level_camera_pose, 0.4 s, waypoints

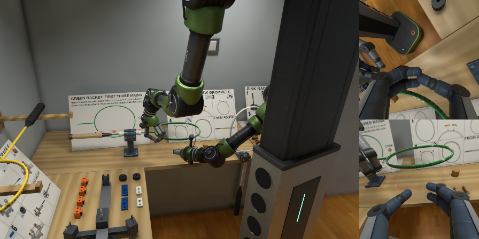R 41 677 1123, -22 39 89, 97 5 22, 29, tips 0 -24 145, 12 22 146, -12 22 146. L -92 663 1169, 29 94 -18, -82 34 46, 0, tips 0 4 129, 12 -4 130, -12 -5 130. Base. Camera 1561, 1 42 91, 100 -3 0
R510669531478539589597505522029t500500500i500500500m500500500 L477666542529594482418534546000t500500500i500500500m500500500 B500500500

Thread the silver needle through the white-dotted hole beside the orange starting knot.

R510670531 L478666542529594482417534545000t500498499i500502498m500502499
